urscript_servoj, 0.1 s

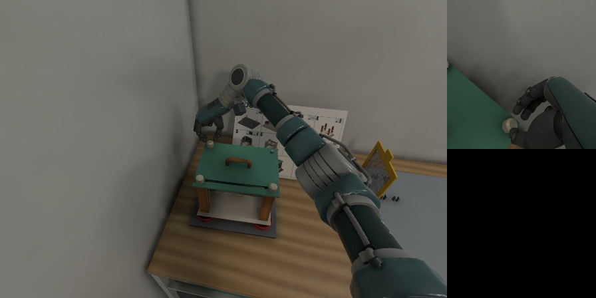R joints 71 12 -50 51 83 -82 -58, 666 13 258, 1 0 -100, 6 100 0, 18, tips 15 30 124, 23 64 125, 6 63 125, -10 40 66, -22 39 59. Torso joints 847. Base. Head -3 44. Camera 137 -6 721, 71 -3 -70, -5 -100 0
servoj([1.2318, 0.2103, -0.8771, 0.8822, 1.4514, -1.4332, -1.0097])
rq_move(207)
set_thumb([0.015, 0.030, 0.124])
set_index([0.023, 0.064, 0.125])
set_middle([0.006, 0.063, 0.125])
set_ring([-0.010, 0.040, 0.066])
set_little([-0.022, 0.039, 0.059])
set_torso([0.847])
set_base([0.000, 0.000, 0.0000])
set_head([-0.0489, 0.7734])

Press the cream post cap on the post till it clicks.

rq_move(225)
set_thumb([0.015, 0.034, 0.124])
set_index([0.023, 0.060, 0.125])
set_middle([0.006, 0.058, 0.125])
set_head([-0.0502, 0.7733])
